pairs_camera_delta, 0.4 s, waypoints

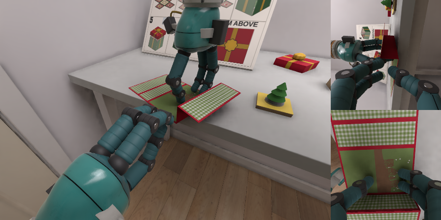R 53 -39 297, 0 79 61, 75 -40 52, 40, tips 0 -29 146, 12 28 147, -12 28 146. L -9 23 206, 50 -53 68, 0 79 61, 6, tips 0 12 145, 12 -11 146, -12 -12 146. Base. Head 8 38. Camera 172, 0 -79 -62

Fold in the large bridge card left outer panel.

R: position x=+1 y=+4 z=+3 rotation rx=+0.1 ry=+0.0 rz=+0.0 grip=+1 thumb thumb_x=+0 thumb_y=+0 thumb_z=+0 index index_x=+0 index_y=+0 index_z=+1 middle middle_x=+0 middle_y=+0 middle_z=+1 | L: position x=+0 y=+0 z=+0 grip=+2 thumb thumb_x=+0 thumb_y=+3 thumb_z=+0 index index_x=+0 index_y=-3 index_z=+0 middle middle_x=+0 middle_y=-3 middle_z=+0 | base forward=+0 left=+0 turn_left=+0.0 | head pan=-0.1 tilt=-0.1
